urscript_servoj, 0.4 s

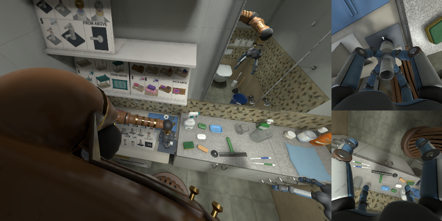R joints 105 76 -99 133 74 -93 -61, 389 -507 478, 0 0 -100, 0 100 0, 195, tips 0 -110 179, 109 0 179, 0 109 179, -109 0 179. L joints -104 -52 47 113 37 -75 -165, 412 230 150, 0 0 -100, 70 -71 0, 44, tips 0 32 178, 32 0 178, 0 -31 178, -32 0 178. Torso joints 687. Base. Head 33 54. Camera 96 38 1122, 49 32 -81, 54 -84 0
servoj([1.8386, 1.3325, -1.7311, 2.3282, 1.2896, -1.6199, -1.0677]) # right
rq_move(0) # right
set_thumb([0.000, -0.110, 0.179]) # right
set_index([0.109, 0.000, 0.179]) # right
set_middle([0.000, 0.109, 0.179]) # right
set_ring([-0.109, 0.000, 0.179]) # right
servoj([-1.8231, -0.9134, 0.8227, 1.9787, 0.6381, -1.3118, -2.8808]) # left
rq_move(198) # left
set_thumb([0.000, 0.032, 0.178]) # left
set_index([0.032, 0.000, 0.178]) # left
set_middle([0.000, -0.031, 0.178]) # left
set_ring([-0.032, 0.000, 0.178]) # left
set_torso([0.687])
set_base([0.000, 0.000, 0.0000])
set_head([0.5743, 0.9439])

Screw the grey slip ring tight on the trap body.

servoj([1.8383, 1.3329, -1.7303, 2.3284, 1.2905, -1.6204, -1.0674]) # right
servoj([-1.7713, -0.8690, 0.8334, 1.9788, 0.6137, -1.3520, -2.9283]) # left
rq_move(193) # left
set_thumb([0.000, 0.035, 0.178]) # left
set_index([0.033, 0.000, 0.178]) # left
set_middle([0.000, -0.034, 0.178]) # left
set_ring([-0.033, 0.000, 0.178]) # left
set_base([0.000, 0.000, 0.0001])
